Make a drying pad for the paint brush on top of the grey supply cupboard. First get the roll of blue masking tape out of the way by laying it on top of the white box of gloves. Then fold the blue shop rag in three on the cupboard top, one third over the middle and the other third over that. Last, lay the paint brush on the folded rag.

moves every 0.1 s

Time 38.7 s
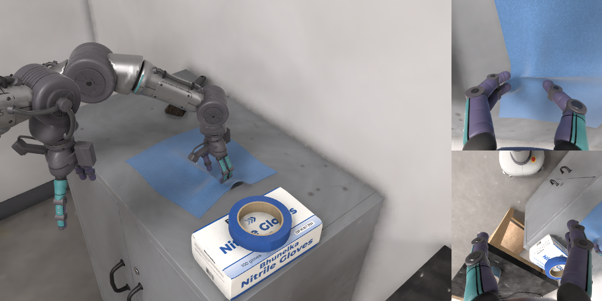C538 R445614364500600500512500599083t500450596i508549597m492549597e407564322 L494657425504600503433501574035t500524596i508477597m492477597e441594418

L486496477497500503500
L484498473
L485499476498500502500
L488499482
L493499490499500501500
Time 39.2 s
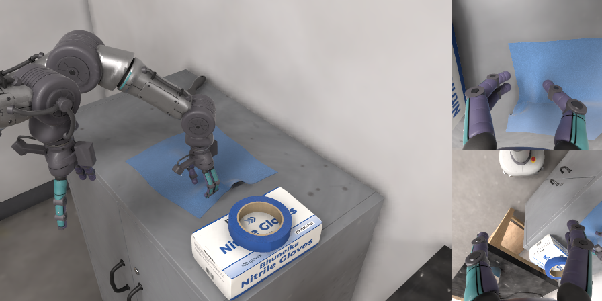C538 R445614364500600500512500599083t500450596i508549597m492549597e407564322 L487656414501600500433501574035t500524596i508477597m492477597e439586414

hold
hold
hold
L500500500500496500500t500496500i500503500m500503500
L501500500500492500500t500495500i500505500m500505500
L501501500500488500500
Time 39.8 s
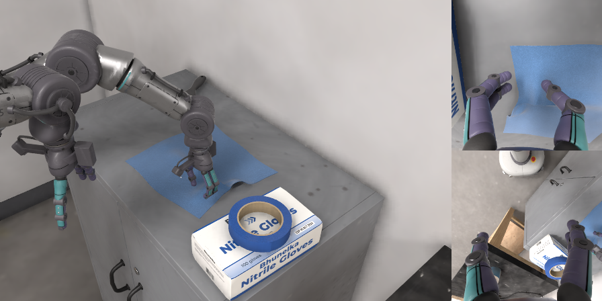C538 R445614364500600500512500599083t500450596i508549597m492549597e407564322 L487656413501600500430501571032t500522596i508478597m492478597e438586413

L501502499500484500500t500495499
L501502498500482500500t500487496i500509498m500509498
L500502499500482500500t500497499i500501500m500502500
L500502499500482500500t500503500m500499500
L500503498500482500500t500506502
